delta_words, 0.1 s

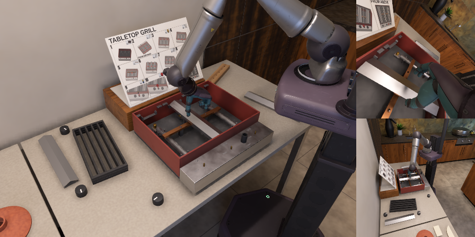R 82 693 903, 0 100 -1, 79 0 62, 74, tips 15 2 124, 24 91 125, 6 91 126, -10 40 66, -22 39 59. Base. Camera 833, 0 64 77, 100 -1 0

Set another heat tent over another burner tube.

R right 16 up 27 away 9 close 1t500500500i500500500m500501500r500500499l500500500 B500500500
